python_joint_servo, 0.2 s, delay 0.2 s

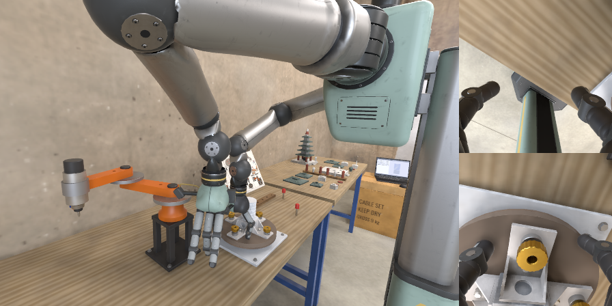R joints 69 -9 -111 76 -67 -19 158, 398 116 68, 5 1 -100, 95 29 5, 86, tips 0 -53 145, 23 101 131, 0 51 146, -23 102 129. L joints 93 74 -125 135 -66 -21 -93, 304 331 180, 0 0 -100, 52 -85 0, 74, tips 0 47 145, 23 -101 131, 0 -45 146, -23 -101 131. Torso joints 882. Base. Camera -37 695 496, 62 -76 -19, -77 -64 4
right.servo_j([1.209, -0.162, -1.939, 1.321, -1.169, -0.326, 2.763])
right.gripper.move(0.086)
right.move_thumb(0.000, -0.053, 0.145)
right.move_index(0.023, 0.101, 0.131)
right.move_middle(0.000, 0.051, 0.146)
right.move_ring(-0.023, 0.102, 0.129)
left.servo_j([1.627, 1.292, -2.178, 2.354, -1.148, -0.371, -1.616])
left.gripper.move(0.074)
left.move_thumb(0.000, 0.047, 0.145)
left.move_index(0.023, -0.101, 0.131)
left.move_middle(0.000, -0.045, 0.146)
left.move_ring(-0.023, -0.101, 0.131)
torso.move(0.882)
base.move(0.000, 0.000, 0.000)

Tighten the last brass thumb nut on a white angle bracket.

right.servo_j([1.241, -0.170, -1.900, 1.236, -1.207, -0.226, 2.691])
right.move_thumb(0.000, -0.053, 0.144)
right.move_index(0.023, 0.103, 0.129)
right.move_ring(-0.023, 0.103, 0.129)
left.servo_j([1.628, 1.292, -2.178, 2.354, -1.148, -0.371, -1.617])
left.gripper.move(0.075)
left.move_index(0.023, -0.104, 0.128)
left.move_middle(0.000, -0.044, 0.146)
left.move_ring(-0.023, -0.103, 0.129)
